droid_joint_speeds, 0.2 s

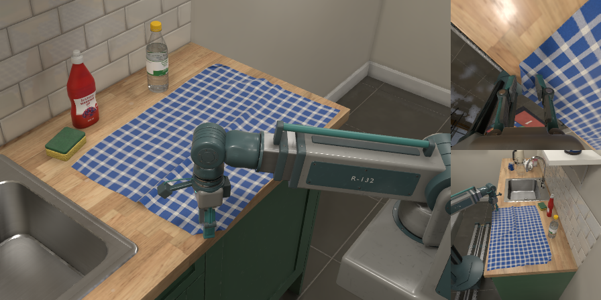R joints -35 95 12 15 0 -95 -16, 447 281 188, 0 0 -100, 78 -62 1, 36. Torso joints 625. Base. Camera -102 983 1124, 46 -63 -63, -79 -61 4

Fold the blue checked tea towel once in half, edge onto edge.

[-0.03, 0.01, -0.002, -0.002, 0.00, -0.01, 0.03, 0.73, 0.000, 0.000, 0.000, 0.00]
